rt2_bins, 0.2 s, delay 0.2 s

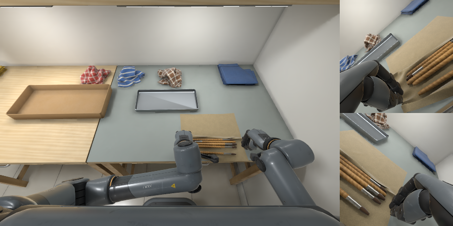R 371 -330 36, 0 0 -100, 100 0 0, 0, tips 16 44 123, 24 52 125, 6 49 124, -13 41 62. L 366 -66 35, 0 0 -100, -100 0 0, 0, tips 17 -42 124, 24 -54 125, 6 -51 125, -13 -40 67. Base. Head 0 54. Camera 123 0 630, 58 0 -81, 0 -100 0

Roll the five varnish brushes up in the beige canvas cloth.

0 134 128 128 128 128 128 255 128 124 130 128 129 129 128 129 129 128 128 128 134 128 128 128 128 128 255 128 128 128 128 128 128 128 128 128 128 128 127 123 128 128 128 128
